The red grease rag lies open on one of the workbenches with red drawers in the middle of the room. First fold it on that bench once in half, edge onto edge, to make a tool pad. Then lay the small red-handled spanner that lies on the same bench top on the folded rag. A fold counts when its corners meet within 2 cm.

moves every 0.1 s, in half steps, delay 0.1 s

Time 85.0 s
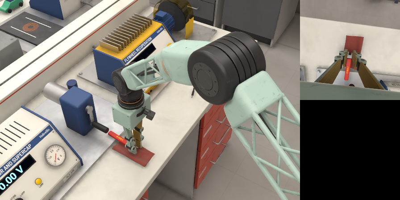C544 R475774470500600500443500418021e532619395

hold
hold
R498496500500500500503
R500480500
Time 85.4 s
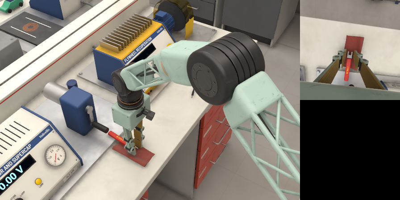C544 R475775470500600500443500418032e532619395

R500460500500500500508
R504438498
R508424494498500500512
R514414490
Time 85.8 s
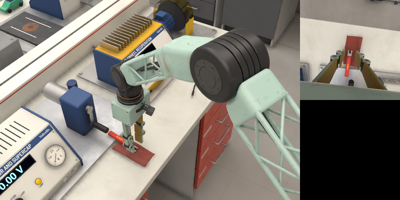C544 R475767470500600500443500418043e533615393

R518412488500500500511
R516422488
R516434490498500498503
R512454494
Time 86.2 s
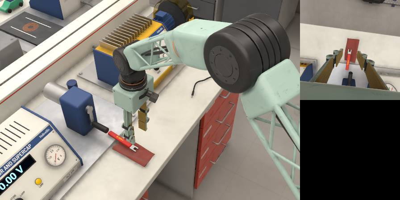C544 R478749468499600501443500418063e539603386

R506470496
R502488498
R500498500
hold
